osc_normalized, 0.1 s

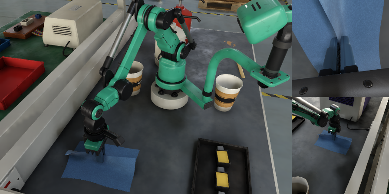R 340 155 32, 0 0 -100, 71 70 0, 2. Camera 442 575 587, -39 -67 -63, -86 50 1

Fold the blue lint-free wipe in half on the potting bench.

[-0.003, 0.004, -0.001, 0.000, 0.000, 0.000, 0.91]
